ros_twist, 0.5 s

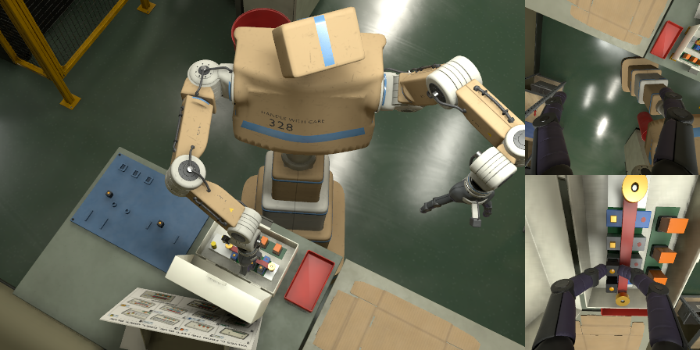R 426 -129 108, 2 4 -100, -91 41 0, 12, tips 0 -15 145, 0 14 146. L 379 375 516, 0 0 -100, 0 -100 0, 126, tips 0 75 146, 0 -74 147. Base. Camera 882 -37 1718, -43 -5 -90, -8 100 -1

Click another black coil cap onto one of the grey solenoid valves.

right_twist: {linear: {x: -0.001, y: 0.000, z: 0.000}, angular: {x: 0.00, y: 0.00, z: 0.00}}
right_gripper: {position: 0.021}
right_thumb: {thumb_x: 0.000, thumb_y: -0.045, thumb_z: 0.017}
right_index: {index_x: 0.000, index_y: 0.065, index_z: 0.028}
left_twist: {linear: {x: -0.001, y: 0.000, z: 0.001}, angular: {x: 0.00, y: 0.00, z: 0.00}}
left_gripper: {position: 0.126}
left_thumb: {thumb_x: 0.000, thumb_y: 0.000, thumb_z: 0.000}
left_index: {index_x: 0.000, index_y: 0.000, index_z: 0.000}
cmd_vel: {linear: {x: 0.000, y: 0.000}, angular: {z: 0.000}}
